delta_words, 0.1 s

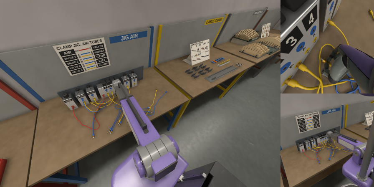R -239 808 710, -55 83 -7, 74 53 42, 0, tips 20 37 104, 19 58 104, 7 32 70, -8 29 64, -17 31 56. Base. Camera 838, 0 73 68, 100 0 0

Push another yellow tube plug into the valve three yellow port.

R right 0 open 1t500515489i503485490m500500500r500499499l500500500 B500500500
